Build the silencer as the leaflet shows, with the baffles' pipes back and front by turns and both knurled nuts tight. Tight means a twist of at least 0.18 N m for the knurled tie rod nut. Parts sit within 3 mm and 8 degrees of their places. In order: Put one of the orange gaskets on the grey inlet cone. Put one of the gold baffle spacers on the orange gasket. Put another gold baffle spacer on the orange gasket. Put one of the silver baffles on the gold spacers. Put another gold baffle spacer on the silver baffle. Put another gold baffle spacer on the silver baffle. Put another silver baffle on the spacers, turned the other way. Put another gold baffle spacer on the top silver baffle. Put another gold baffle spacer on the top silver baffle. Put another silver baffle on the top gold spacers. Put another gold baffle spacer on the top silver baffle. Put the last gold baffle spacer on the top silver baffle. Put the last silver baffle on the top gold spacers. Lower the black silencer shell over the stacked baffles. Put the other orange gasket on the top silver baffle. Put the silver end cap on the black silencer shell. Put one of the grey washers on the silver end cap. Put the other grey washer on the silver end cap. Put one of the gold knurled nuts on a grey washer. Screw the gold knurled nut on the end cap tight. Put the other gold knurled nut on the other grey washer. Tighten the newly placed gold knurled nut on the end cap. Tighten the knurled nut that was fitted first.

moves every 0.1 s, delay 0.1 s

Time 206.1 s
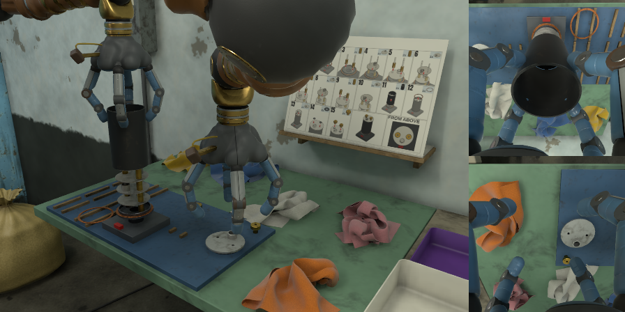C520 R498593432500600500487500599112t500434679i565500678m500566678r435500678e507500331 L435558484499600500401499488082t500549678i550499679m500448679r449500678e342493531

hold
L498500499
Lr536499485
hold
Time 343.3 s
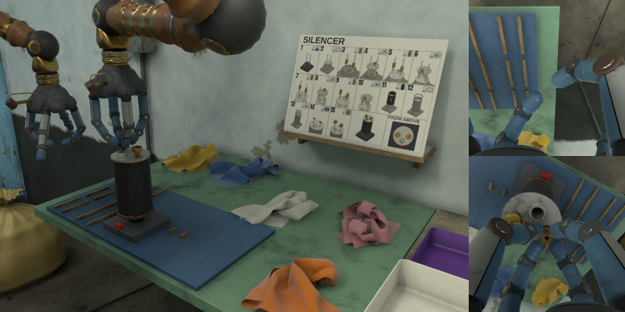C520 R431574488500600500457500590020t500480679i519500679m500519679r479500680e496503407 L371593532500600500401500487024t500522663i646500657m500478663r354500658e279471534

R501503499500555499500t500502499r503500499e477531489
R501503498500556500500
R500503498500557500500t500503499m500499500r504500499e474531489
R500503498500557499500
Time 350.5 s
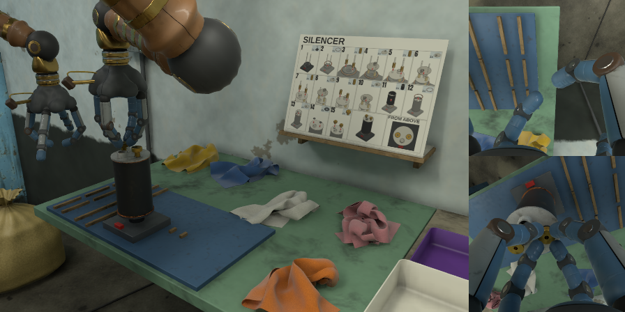C520 R431574489500600499539501592019t500481679i519500679m500519679r481500679e487517402 L371593532500600500401500488024t500522663i646500657m500478663r354500658e279471534

R500504498500557499500e468528491
R500505499500557499500i500501500e467527492
R500504499500556499500r503500499e466525493
R500504498500556499500e465523494
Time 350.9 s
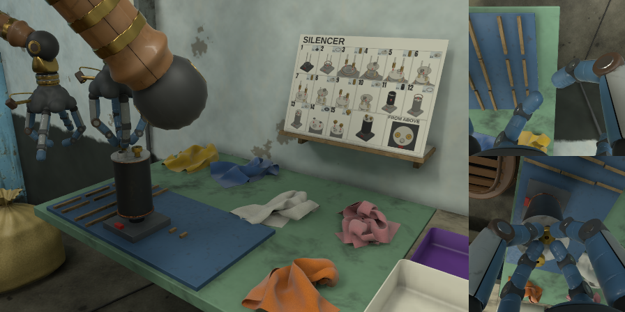C520 R431574489499600499595501531019t500481679i519500679m500519679r481500679e474530397 L371593532500600500401500488024t500522663i646500657m500478663r354500658e279471534

R500504498500557499500t500500499m499499499e466520494
R500503498500550499500r503500498e472515497
R500498498500528499500e489505501
R500493498500502499500t500501500m499498499e507495505
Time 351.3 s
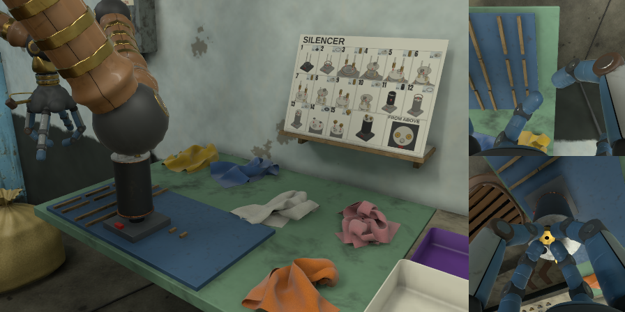C520 R431574489499600499588501453019t500481679i520500679m500520679r481500679e460538394 L371593532500600500401500487024t500522663i646500657m500478663r354500658e280471534

R500493498501474499500i499500500e522486507
R501495498501453499500m501499500r499500500e531481507
R501498498500445500500r498500501e534477509
R501499499499444501500
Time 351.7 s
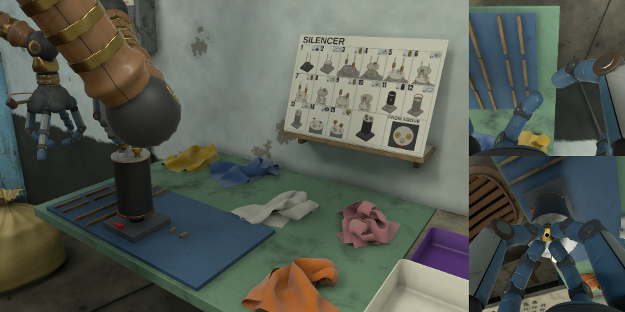C520 R431572489500600500598500482017t500482679i519500679m499518678r483500678e467534396 L371593532500600500401500488024t500522663i646500657m500478663r354500658e280471534

R500499499500444501500t500499500e532473511
R500499499500444501500
R501499498500445500500m500501500e530470511
R501499498500445501500
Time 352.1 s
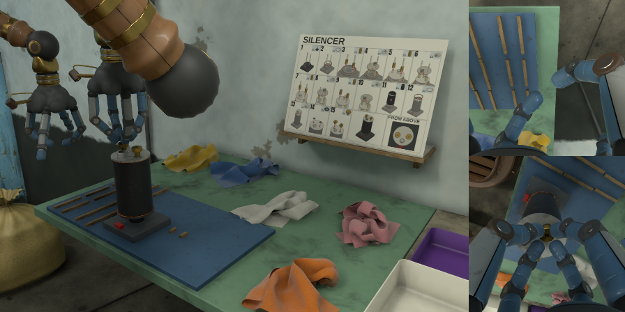C520 R430572489501600500578500562018t500481679i519500679m500518679r482500678e481523400 L371593532500600500401500488024t500522663i646500657m500478663r354500658e279471534

R500498498499446501500e525469513
R500498499499447501500
R500499499500447501500e520469513
R500499499500447501500
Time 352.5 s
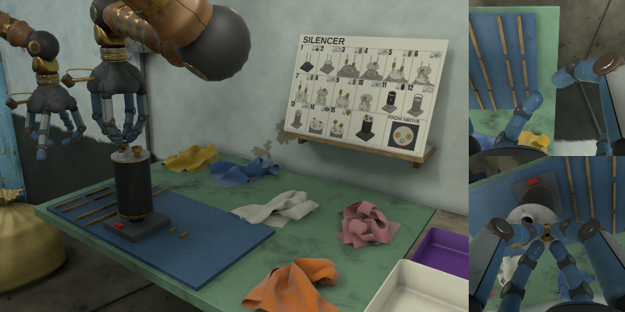C520 R431572488501600500517500599019t500481679i519500679m500519679r481500678e492510405 L371593532500600500401500488024t500522663i646500657m500478663r354500658e279471534

R500499498500447500500
R500499498500448500500e513471513
R500499498500448501500
R500499499500449501500
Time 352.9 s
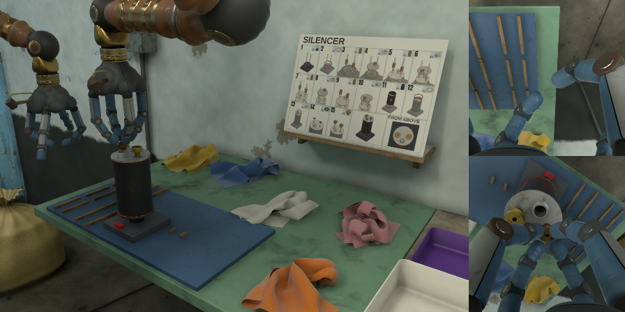C520 R431572488501600501433500574019t500481679i519500679m500519679r481500678e499497410 L371593532500600500401500487024t500522663i646500657m500478663r354500658e279471534

R501499499500450500500e508472513
R501499498500450500500
R501499499500449500500
R500499499500449500500
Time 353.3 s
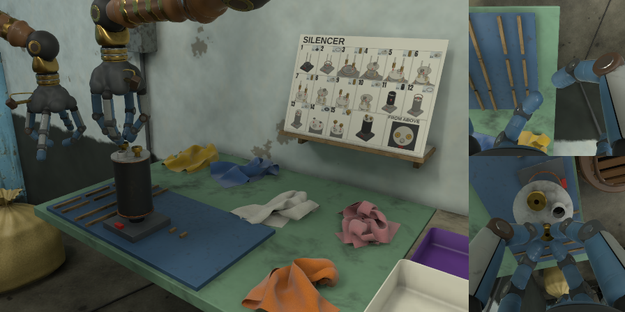C520 R431572488501600501400501506019t500481679i519500679m500519679r481500678e503485415 L371593532500600500401500487024t500522663i646500657m500478663r354500658e279471534

R500499498500450500500
R500499498500450500500e502476512
R500499498500450500500
R501499499500450500500
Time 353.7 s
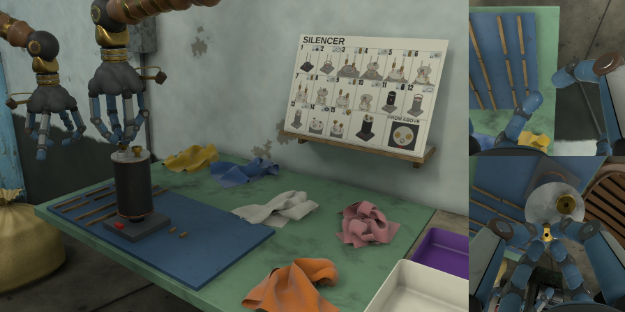C520 R431572488500600501424501435019t500481679i519500679m500519679r481500678e505475420 L371593532500600500401500488024t500522663i646500657m500478663r354500658e279471534

R501499498499451501500
R501499498500452500500e499479510
R500499498500452500500
R500499499500452500500
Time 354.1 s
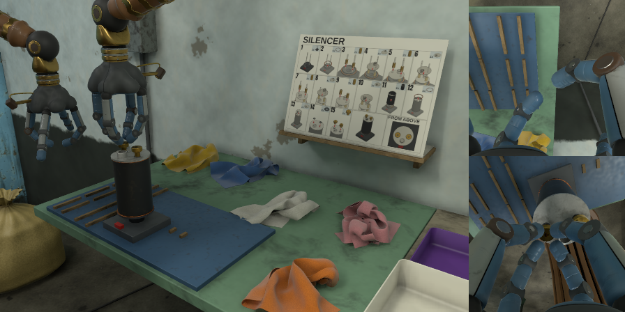C520 R431572489500600500489500401019t500481679i519500679m500519679r481500678e505465424 L371593532500600500401500487024t500522663i646500657m500478663r354500658e279471534

R500499499500452501500
R500499499500458501500e497486508
R500499499500476500500
hold
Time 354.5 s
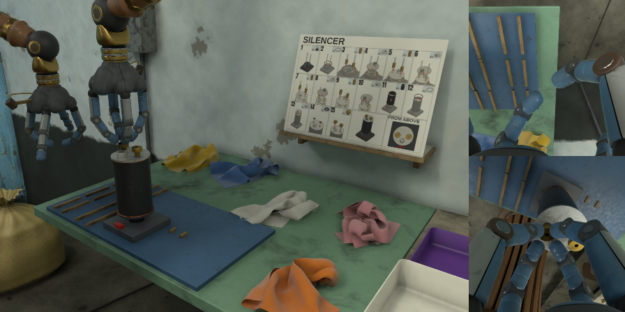C520 R431572489499600500556500417019t500481679i519500679m500519679r481500678e504458428 L371593532500600500401500488024t500522663i646500657m500478663r354500658e279471534

hold
Rt500499500i501500499m500501500r498500500
Rt500493500i507500499m500507500r493500500
Ri507500500
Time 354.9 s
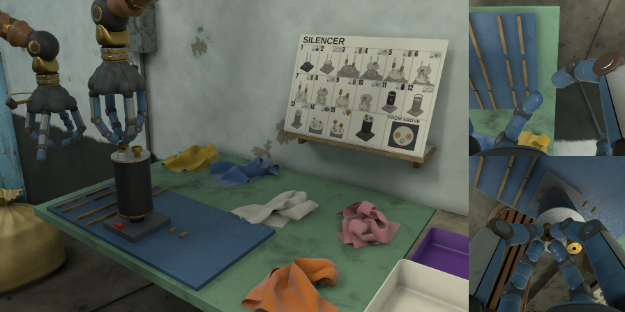C520 R431572489500600500561500421020t500480679i519500679m500520679r481500678e503457428 L371593532500600500401500487024t500522663i646500657m500478663r354500658e279471534

hold
Rt500499500
R500503498
R500507498
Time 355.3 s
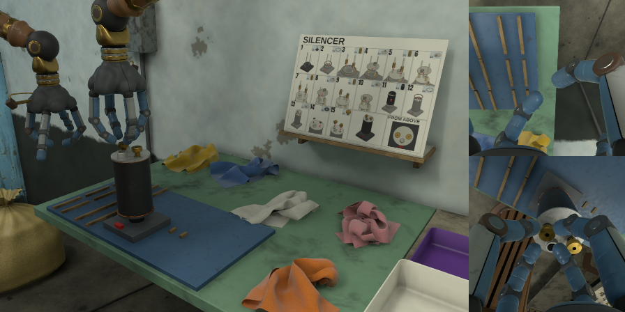C520 R431572489500600500561500420032t500474679i525500679m500526679r475500678e503457428 L371593532500600500401500488024t500522663i646500657m500478663r354500658e279471534

R500509498
R501508498
hold
R500501498
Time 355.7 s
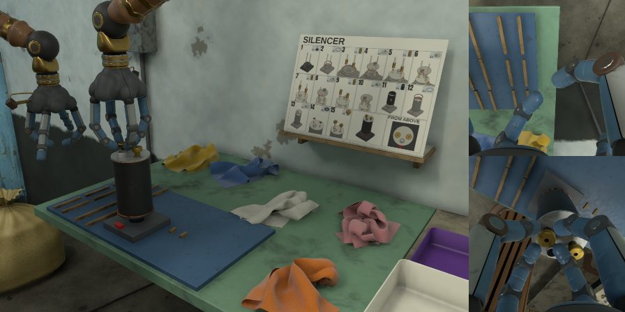C520 R431576489500600499561500420032t500474679i526500679m500526678r475500678e503460428 L371593532500600500401500487024t500522663i646500657m500478663r354500658e279471534

hold
Rm500500501
hold
hold
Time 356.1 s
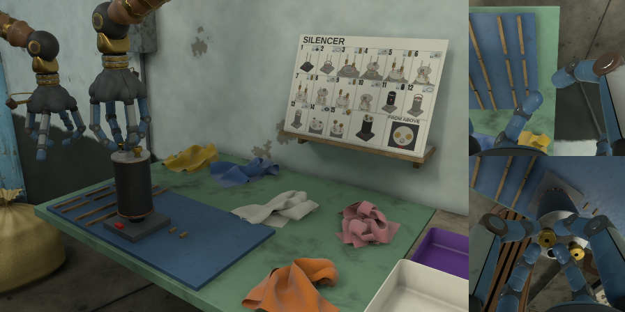C520 R431576489500600499560500420032t500474679i526500679m500526679r475500678e503460428 L371593532500600500401500487024t500522663i646500657m500478663r354500658e279471534

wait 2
Rt500503500i497500500m500497500r502500500
Rt500505500i495500500m500494500r504500500
Ri495500500
R500499499t500505500i494500500m500494499r504500500
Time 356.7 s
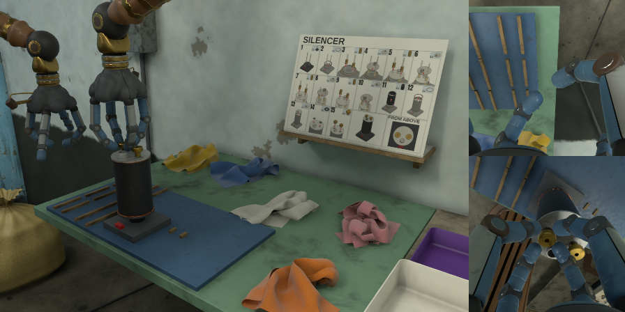C520 R431576489500600500561500420027t500477679i524500679m500523679r476500679e503460428 L371593532500600500401500487024t500522663i646500657m500478663r354500658e279471534

R500499499500503500500t500500499i499500499m500499499r504500500
R500499498500521500500t500500499m500499499r504500500
R500500498501539500500t500504498i494500497m500494497r503500498
R500500498501548500500t500510496i486500494m499487494r510500494e501518492
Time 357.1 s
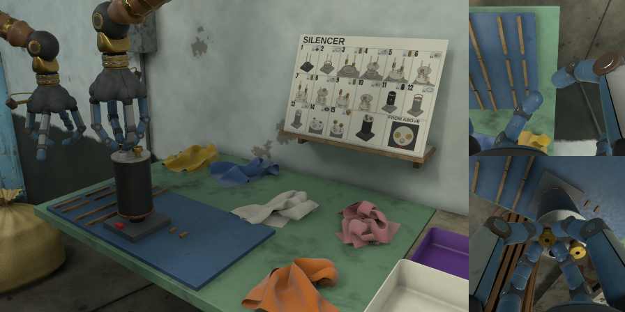C520 R431576489500600499550500413024t500478679i523500679m501521680r479500679e503462427 L371593532500600500401500488024t500522663i646500657m500478663r354500658e279471534

R500501498500550500500t500514494i480500490m499481490r516500490
R500500498500549500500t500514493i479500489m499480489r518499490
R500500498500549500500m500480489e500520491
R500500498500549500500
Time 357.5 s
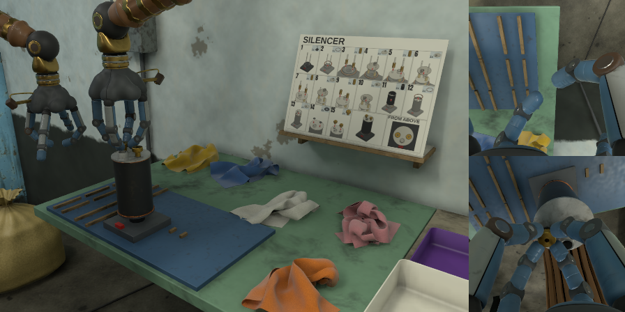C520 R431576489500600500478500402020t500480679i520500679m500519679r481500678e504470423 L371593532500600500401500488024t500522663i646500657m500478663r354500658e279471534

R500500498500550500500
R500500498500550500500
R500500498500550500500e496523490
R500500498500551500500
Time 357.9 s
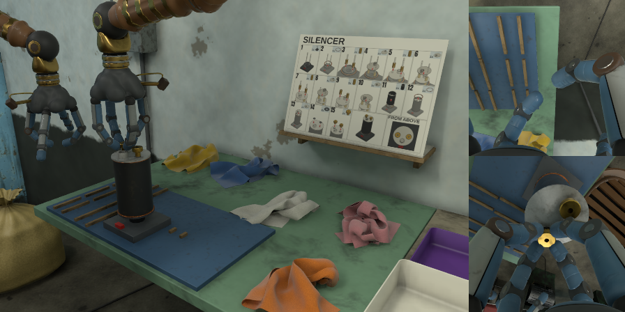C520 R431576489500600500423500436020t500480679i520500679m500519679r481500678e504480418 L371593532500600500401500487024t500522663i646500657m500478663r354500658e279471534

R500500497500551500500
R500500497500551500500e493525490
R500500497500551500500m501480489r517500490
R500500497500552500500
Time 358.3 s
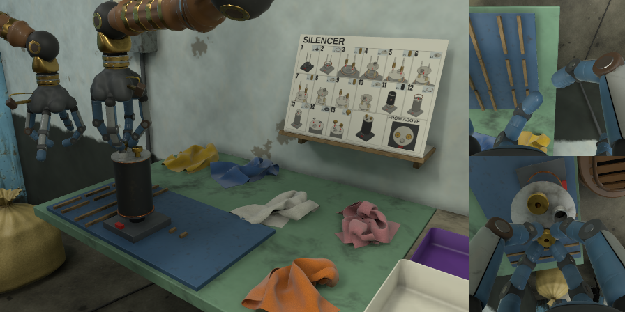C520 R431576489500600500402500518020t500480679i519500679m499519679r480500678e501490413 L371593532500600500401500488024t500522663i646500657m500478663r354500658e279471534

R499499497500552499500
R499499498500551499500e486526491
R499500498500551500500
R500499498500553500500
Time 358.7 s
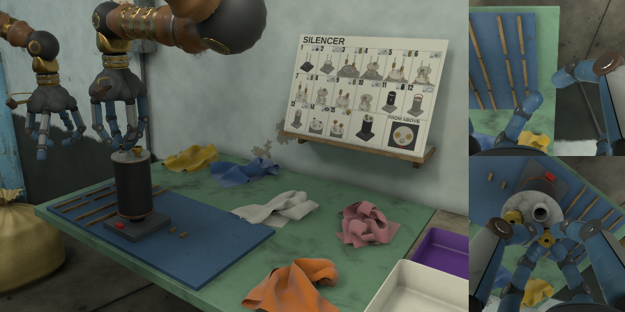C520 R431576489501600500443500582020t500480679i520500679m500519679r480501678e496503407 L371593532500600500401500487024t500522663i646500657m500478663r354500658e279471534

R500499497500554500500e481529490
R500499498500554499500
R499499498500554499500
R499499497501555500500t499513493i481505489m495480489r516494491e473528490
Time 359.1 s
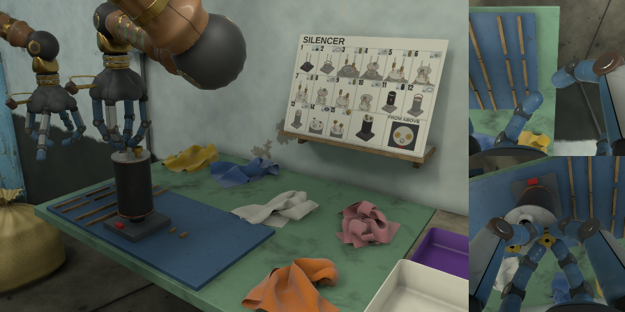C520 R431576489500600499520501598018t500481678i519497679m503519679r481504677e488516402 L371593532500600500401500487024t500522663i646500657m500478663r354500658e279471534

R499499497501556500500t499513493i481507490m493480489r516492492
R499500498500557499500i481509489m491480488r516489491e468526493
R499500498500557499500
R499500498500557499500i481512489m488479488r515487492e466523495
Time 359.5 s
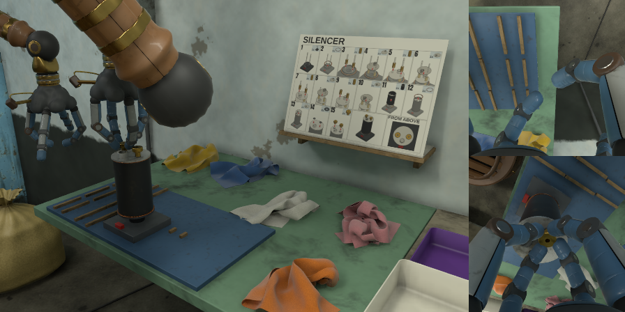C520 R431576489500600499587501550019t500481678i519495679m507519679r481506678e476528397 L371593532500600500401500487024t500522663i646500657m500478663r354500658e279471534

R500500497500556500500i483515490m486480489r515485492
R500500497500539499500i483517490m484480488r515483492
R500500497500516499500
Rm482480488
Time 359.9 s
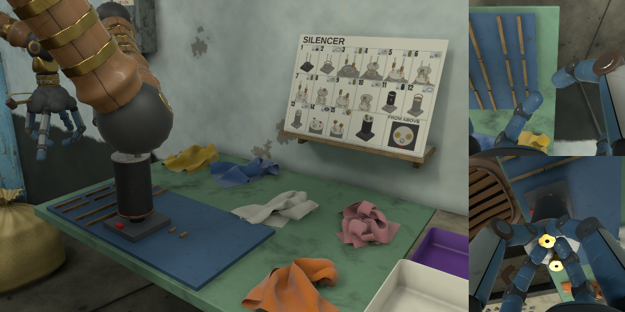C520 R431576489499600499597501478018t500481678i518494678m508518678r481507678e462537394 L371593532500600500401500487024t500522663i646500657m500478663r354500658e279471534

hold
Rt500511493i486513492m485483490r514486492
Rt500505497i494504497m496493496r506496497
Rt500499500i501500500m500501500r499500500
Rt500499500
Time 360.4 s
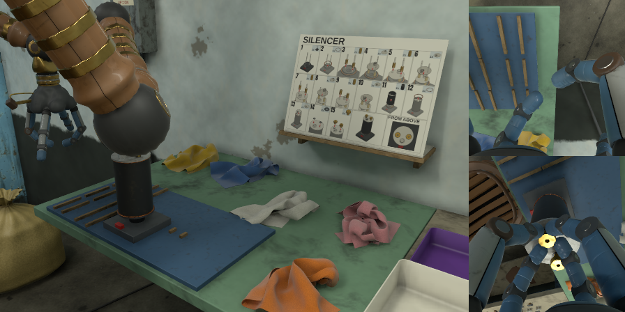C520 R431576489500600499597500476018t500481678i518493678m509518678r481507678e462538394 L371593532500600500401500487024t500522663i646500657m500478663r354500658e279471534

Rt500498500i501502500m498502500r497499500
R500499498t500498500i501502500m498502500r497500500
Rt500496500i504503500m496505500r495498501
Ri504505500m494504500r496496501
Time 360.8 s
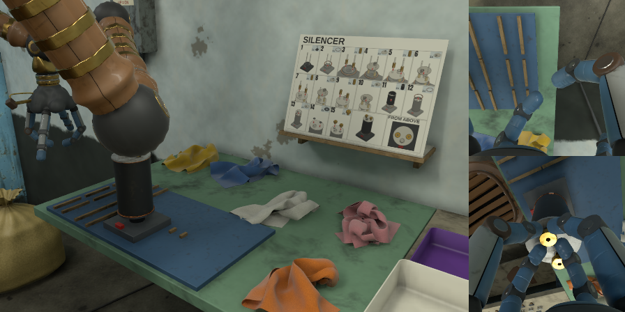C520 R431576488500600499597500475024t500478679i522493679m509522679r478507677e461538394 L371593532500600500401500488024t500522663i646500657m500478663r354500658e280471534

Rt500497500i503506500m494503500r496494501
Rm495502500
Rr497496501
Ri501501500r498498501
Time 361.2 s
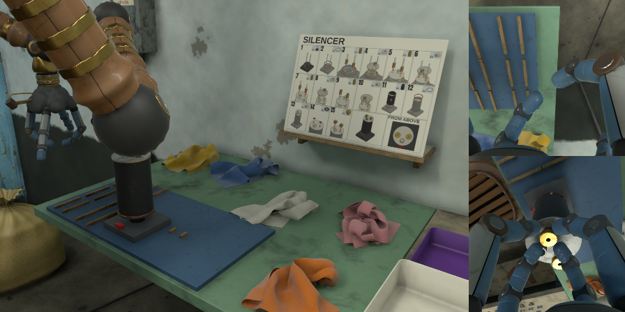C520 R431576488500600499597500475031t500475678i525499679m501525678r476501678e461538394 L371593532500600500401500488024t500522663i646500657m500478663r354500658e279471534

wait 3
Rr499501501
hold
hold
R500493498t500499500i501501500m499501500r498501500e513491506
R500485498e523485510
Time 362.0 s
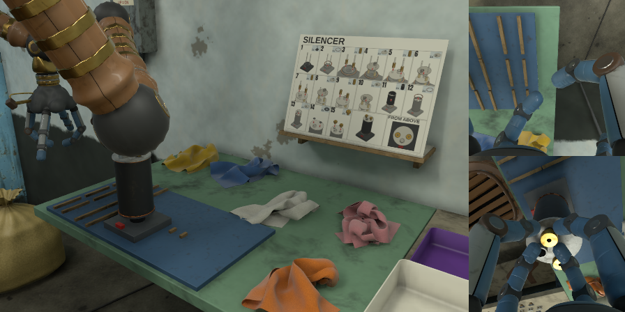C520 R430576488500600499597500475032t500474679i526499679m501526678r475500679e461538394 L371593532500600500401500487024t500522663i646500657m500478663r354500658e279471534

R502476499r499500500e529479514
R502473498e530476515
R502481498e520482511
hold
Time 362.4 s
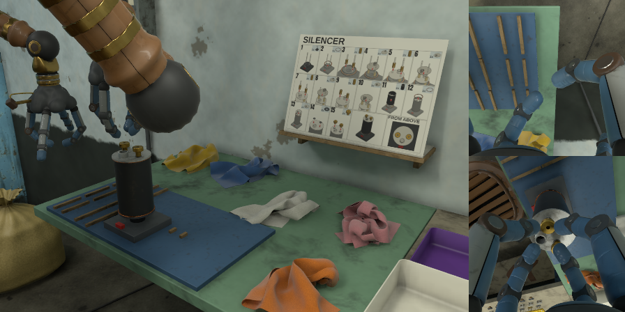C520 R431566488500600500597500475034t500473679i527500679m500527678r473500679e472530398 L371593532500600500401500488024t500522663i646500657m500478663r354500658e279471534

hold
hold
Rt500496502i506500502m500504502r494500502
Rt500476507i532500508m500524507r467500508
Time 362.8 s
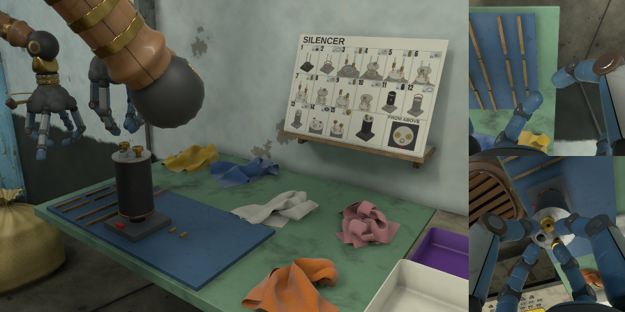C520 R431566488500600499597500475034t500473679i527500679m500527679r473500679e474528399 L371593532500600500401500487024t500522663i646500657m500478663r354500658e279471534

Rt500446507i578500502m500554507r422500502
Rt500435501i598500486m500571500r403500486
Rt500447495i586500471m500560493r414500471
Rt500466493m500536492
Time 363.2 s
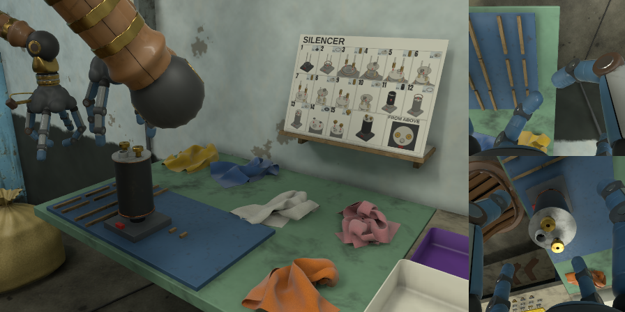C520 R431566488500600499597500475153t500413685i612500680m500586686r389500680e474528399 L371593532500600500401500488024t500522663i646500657m500478663r354500658e279471534

Rt500482495
Ri510500491r493500494
Ri507500494
Rt500501500i503500497
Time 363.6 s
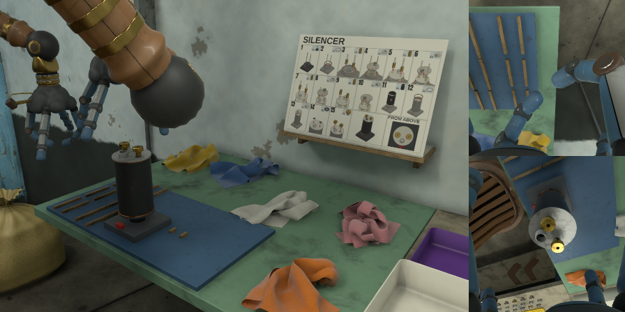C520 R431566488500600499597500475195t500388679i641500662m500609679r355500658e474528399 L371593532500600500401500488024t500522663i646500657m500478663r354500658e279471534

R501499498502497502500t500509500i504500496m500495500e509495498
R501498498505491506500t500514500m500489500e523488491
R502499497507486508500m500489500e532482486
R504499497508485509500t500509500m500489500e525487481
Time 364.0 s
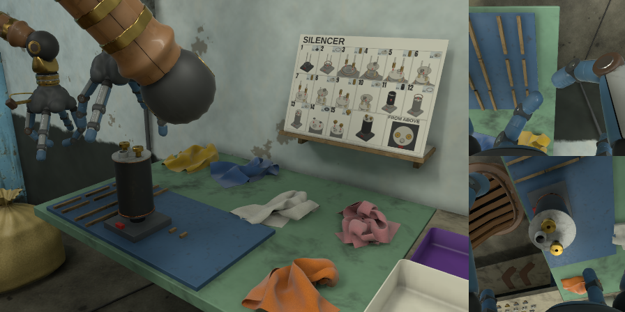C520 R431565489495600504599506484182t500400679i645500658m500601679r354500658e479526397 L371593532500600500401500487024t500522663i646500657m500478663r354500658e279471534

R503499497508485510500t500506500m500489500e514497478
R502499497508485509500t500505500m500489500
R502500497509486508500t500505500m500489500
R503500497510486508500t500507500m500489500
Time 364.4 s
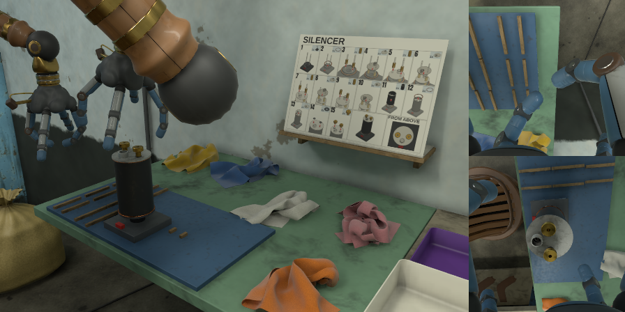C520 R431565488480597513598519508161t500408679i646500657m500588679r354500658e486524388 L371593532500600500401500488024t500522663i646500657m500478663r354500658e279471534

R503500496510486508500t500508500m500489500
R502499496511486507500t500508500m500489500
R503499497512487507500t500508500m500489500e493510477
R503500497512487506500t500508500m500489500
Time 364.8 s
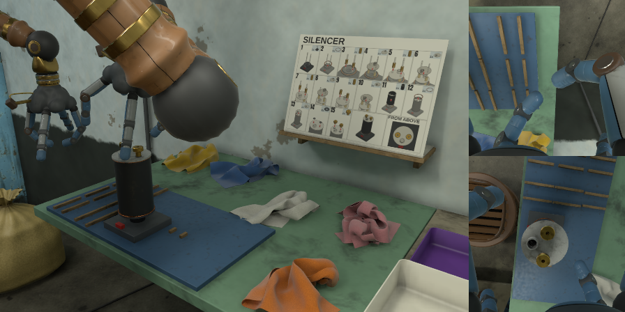C520 R432565488466591522591526533138t500417679i646500657m500575679r354500658e487526376 L371593532500600500401500488024t500522663i646500657m500478663r354500658e279471534

R502500497512487506500t500508500m500488500
R502500497512488506500t500508500m500488500
R502501497513488506500t500508500m500488500
R502501497514488505500t500510500m500487500
